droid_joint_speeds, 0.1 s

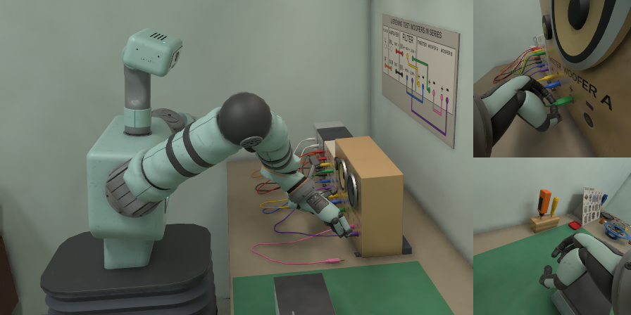R joints 128 58 -122 128 -141 87 -33, 494 -178 994, 38 25 -89, 45 -89 -6, 12, tips 14 23 90, 14 56 92, 5 37 62. L joints 72 43 -85 97 81 -139 -130, 559 238 843, 62 14 -77, 5 -99 -14, 0, tips 14 -30 90, 16 -44 91, 6 -37 54. Torso joints 228. Base. Camera 289 -1239 1562, -1 94 -33, 100 -2 -9

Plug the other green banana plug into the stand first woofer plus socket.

[0.01, 0.00, 0.00, 0.02, -0.01, 0.01, 0.01, 0.85, 0.000, 0.000, 0.000, 0.000, 0.000, 0.000, 0.000, 0.000, 0.000, 0.05, 0.04, 0.00, 0.14, 0.20, -0.18, 0.17, 0.87, 0.001, 0.030, 0.016, -0.003, -0.042, 0.007, 0.000, 0.000, 0.000, 0.000, 0.000, 0.000, 0.00]
